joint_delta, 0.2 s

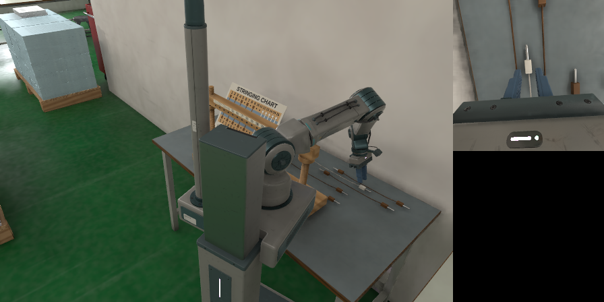R joints 30 76 31 74 -65 54 -46, 631 -196 51, -9 -30 -95, -96 28 0, 24. Torso joints 611. Base. Camera -685 -351 977, 69 47 -55, 56 -83 0

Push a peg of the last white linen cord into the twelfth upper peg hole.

R501520491487494482499500 B500500500
